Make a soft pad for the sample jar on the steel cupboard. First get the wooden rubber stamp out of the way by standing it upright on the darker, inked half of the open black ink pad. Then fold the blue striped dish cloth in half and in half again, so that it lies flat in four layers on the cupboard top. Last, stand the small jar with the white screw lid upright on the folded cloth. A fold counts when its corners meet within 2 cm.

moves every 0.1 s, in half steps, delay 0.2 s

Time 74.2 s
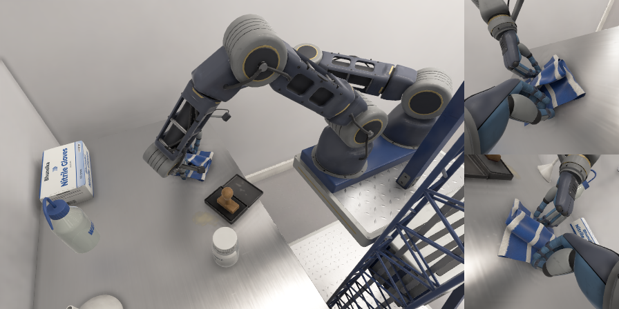C545 R463659413498600499432498426000t513536603i517546604m504545604r490542602e557602452 L457659383500600501506501400010t512473605i518450605m503451605r489452602e509552365

R506506509501504498500 L493508465499504502500t500498499i500500501
R508506509500506500500 L492508464497508500500t500498499m500499501
R511506508500508500500t500499500 L488508462498508499500t500499500i499501500
R513506509501510498500 L487508461498508499500m500500501
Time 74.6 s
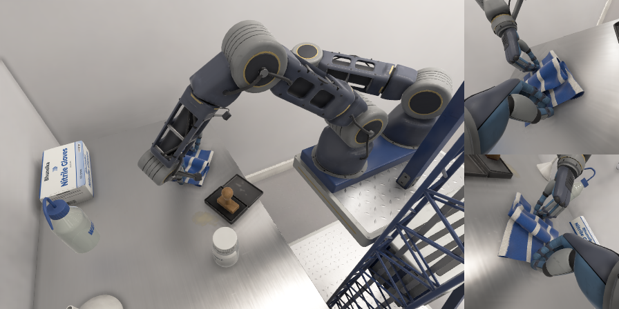C545 R463659414498600499431498428000t512534604i517546605m504546605r490542602e558601454 L455659377499600501504501400006t513469604i518450606m503451606r489452602e508554362

R516506509501510498500 L482508460498510499500
R518506506501510498500 L481506461498512499500i500501500m500500501
R521506505501512498500 L479506465499512502500
R522506504501512498500 L477508468499512502500
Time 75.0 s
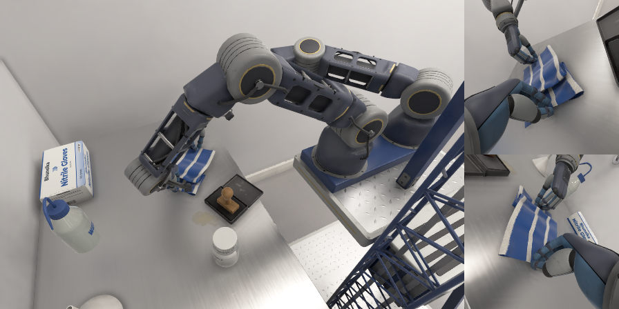C545 R465659416498600499426498433000t512533604i517546605m504546605r490542602e560599457 L451659370500600501498501400005t513469605i517451606m504452605r489452602e506558360

R522506501501512498500 L475508469498514499500
R523506499501512498500 L475508469498514499500i500500499
R523506499501512498500 L477508473498512499500
R522504501500510500500 L479508475499510502500
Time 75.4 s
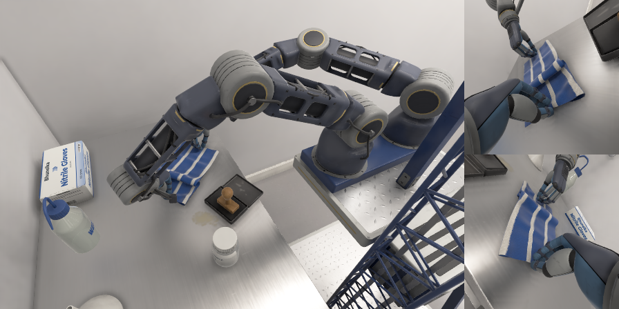C545 R470659417499600500420499441000t512533604i517546605m504546605r490542602e563591461 L445659364500600501487501401004t513469605i517453605m504453605r489452602e502566357

R519504501500508500500 L479508477499508502500
R517506500501508498500 L482508477498508499500t500500499i500499500m499497501
R516506499 L485508479498506499500
R514504498501502498500 L489506482
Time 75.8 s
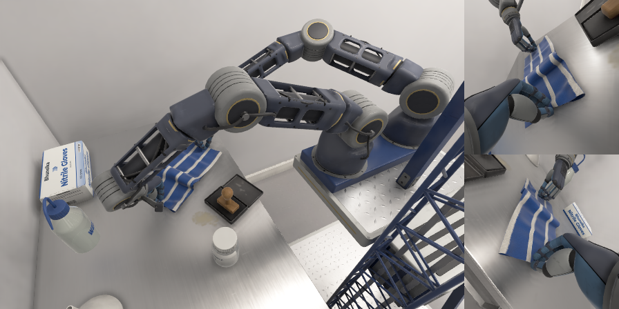C545 R473659417498600500416498446000t512533604i517547605m504546605r490542602e565586462 L440659359500600501480501402004t513469605i517452605m503453605r489452602e499573356

L497506488t500499500i500498501r500504500
Lt501493498i500502499m500501500
R506506499 Lt501486495i500506498m501503499
Lt502483493i500509497m501504498
